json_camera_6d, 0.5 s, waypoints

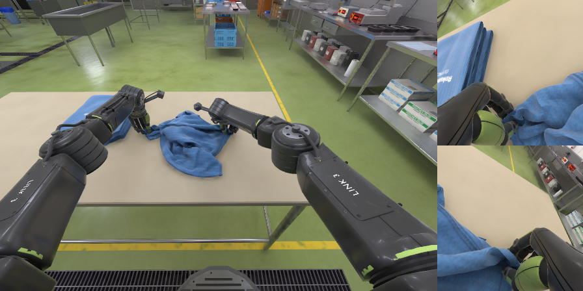R 35 -64 783, 0 68 73, 42 -66 62, 0, tips 17 44 121, 23 59 125, 4 59 124, -13 55 122, -28 56 110. L -327 -70 778, 11 80 59, 56 44 -71, 0, tips 16 -45 122, 21 -61 125, 5 -59 125, -12 -53 122, -27 -56 109. Base. Head 0 46. Camera 1334, 0 -69 -72
{"right": {"position": [0.035, -0.064, 0.783], "rotation": [-0.906, -0.306, 0.292, 0.422, -0.662, 0.619], "gripper": 0.000, "thumb": [0.017, 0.044, 0.121], "index": [0.023, 0.059, 0.125], "middle": [0.004, 0.059, 0.124], "ring": [-0.013, 0.055, 0.122], "little": [-0.028, 0.056, 0.110]}, "left": {"position": [-0.327, -0.070, 0.778], "rotation": [0.824, -0.404, 0.397, 0.556, 0.438, -0.706], "gripper": 0.000, "thumb": [0.016, -0.045, 0.122], "index": [0.021, -0.061, 0.125], "middle": [0.005, -0.059, 0.125], "ring": [-0.012, -0.053, 0.122], "little": [-0.027, -0.056, 0.109]}, "base": [0.000, 0.000, 0.000], "head": [-0.001, 0.801]}

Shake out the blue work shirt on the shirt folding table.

{"right": {"position": [0.044, -0.084, 0.753], "rotation": [-0.923, -0.278, 0.264, 0.383, -0.708, 0.593], "gripper": 0.000, "thumb": [0.019, 0.066, 0.110], "index": [0.020, 0.041, 0.118], "middle": [0.004, 0.051, 0.121], "ring": [-0.013, 0.055, 0.122], "little": [-0.028, 0.055, 0.110]}, "left": {"position": [-0.327, -0.089, 0.748], "rotation": [0.851, -0.379, 0.363, 0.522, 0.534, -0.665], "gripper": 0.000, "thumb": [0.019, -0.067, 0.110], "index": [0.020, -0.042, 0.118], "middle": [0.005, -0.050, 0.121], "ring": [-0.012, -0.054, 0.122], "little": [-0.027, -0.056, 0.109]}, "base": [0.000, 0.000, 0.000], "head": [-0.001, 0.801]}
